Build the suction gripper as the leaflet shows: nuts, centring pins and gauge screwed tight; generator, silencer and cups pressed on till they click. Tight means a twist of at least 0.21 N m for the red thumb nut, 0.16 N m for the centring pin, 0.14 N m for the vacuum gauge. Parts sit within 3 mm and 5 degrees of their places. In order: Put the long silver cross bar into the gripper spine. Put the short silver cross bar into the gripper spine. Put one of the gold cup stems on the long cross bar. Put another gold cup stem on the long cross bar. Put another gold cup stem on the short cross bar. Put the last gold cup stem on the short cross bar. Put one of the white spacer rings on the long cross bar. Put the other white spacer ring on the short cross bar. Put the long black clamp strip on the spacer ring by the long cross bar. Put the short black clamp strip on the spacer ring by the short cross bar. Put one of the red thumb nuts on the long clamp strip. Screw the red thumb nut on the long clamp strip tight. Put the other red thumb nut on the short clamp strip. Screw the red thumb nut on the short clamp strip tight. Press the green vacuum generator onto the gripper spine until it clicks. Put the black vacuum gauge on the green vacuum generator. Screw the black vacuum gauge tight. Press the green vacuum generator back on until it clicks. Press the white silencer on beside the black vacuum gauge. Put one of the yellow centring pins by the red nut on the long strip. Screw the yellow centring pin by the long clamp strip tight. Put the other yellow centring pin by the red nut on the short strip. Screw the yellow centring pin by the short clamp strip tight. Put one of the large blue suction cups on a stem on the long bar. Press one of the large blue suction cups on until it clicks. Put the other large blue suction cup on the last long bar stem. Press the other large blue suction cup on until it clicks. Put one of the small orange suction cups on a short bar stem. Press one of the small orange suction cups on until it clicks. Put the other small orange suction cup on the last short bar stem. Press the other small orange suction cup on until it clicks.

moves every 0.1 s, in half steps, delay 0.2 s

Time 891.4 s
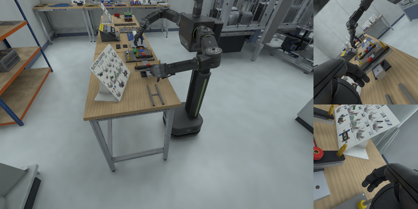C542 R458634620501600500425500434051t513507604i520571605m505571605r492533555l482533550e526578689 L503630461493594533522534409052t513493605i520429606m506428605r491466555l482467550e579586442

R457532610502540501500
R458536603502538501500
R458538596502536501500
R462546587502532501500
R468554579502528501500
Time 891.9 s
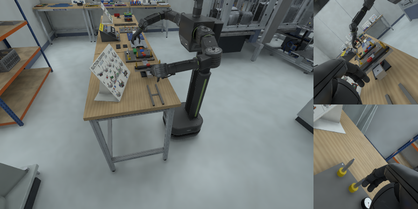C542 R448641643501600499409500458051t513507604i520571605m505571605r492533555l482533550e532582692 L503630461493594533522534409052t513493605i520429606m506428605r491466555l482467550e579586442

R477564568502524501500
R485570556502520501500
R490566543502514501500
R492556531502510501500
R494536518
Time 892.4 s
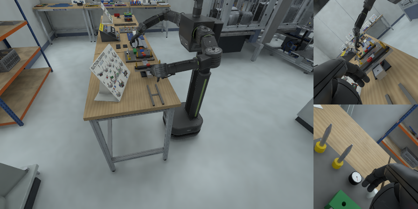C542 R443655658501600499403501475051t513507604i520571605m505571605r492533555l482533550e530583691 L503630461493594533522534409052t513493605i520429606m506428605r491466555l482467550e579586442

hold
hold
hold
hold
hold
hold
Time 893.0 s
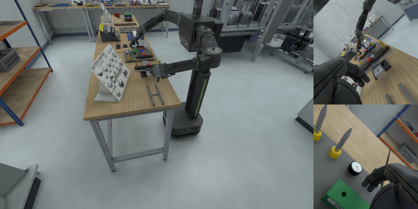C542 R442659660500600500403500477051t513507604i520571605m505571605r492533555l482533550e528584690 L503630461493594533522534409052t513493605i520429606m506428605r491466555l482467550e579586442

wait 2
R501502498
R502506497
R502514497
R502518497
R501524498
R503528500
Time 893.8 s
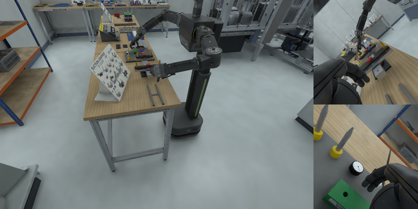C542 R442661659500600500403500477051t513507604i520571605m505571605r492533555l482533550e527584690 L503630461493594533522534409052t513493605i520429606m506428605r491466555l482467550e579586442

R502528501
R502524501
R500518500
R500512500
R502508501
